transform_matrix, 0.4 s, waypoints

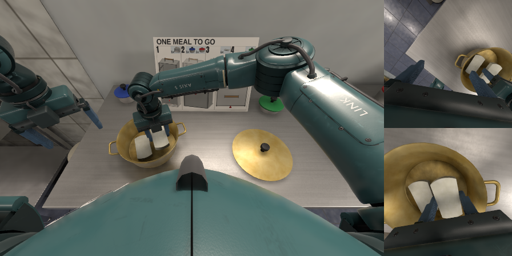R 400 122 53, 0 0 -100, 36 -93 0, 52. L 323 315 174, 0 0 -100, 54 -84 0, 110. Base. Head 0 52. Camera 105 0 475, 62 0 -79, 0 -100 0
right matrix: 0.932 0.362 0.003 0.400 0.362 -0.932 -0.002 0.122 0.002 0.002 -1.000 0.053; gripper: 0.052
left matrix: 0.843 0.538 0.002 0.323 0.538 -0.843 0.001 0.315 0.003 0.000 -1.000 0.174; gripper: 0.110
base: 0.000 0.000 0.000
head: -0.001 0.907

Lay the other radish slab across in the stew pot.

right matrix: 0.935 0.354 -0.002 0.401 0.354 -0.935 0.001 0.123 -0.001 -0.002 -1.000 0.038; gripper: 0.046
left matrix: 0.846 0.533 0.002 0.323 0.533 -0.846 -0.002 0.315 0.000 0.003 -1.000 0.174
base: 0.000 -0.001 0.000
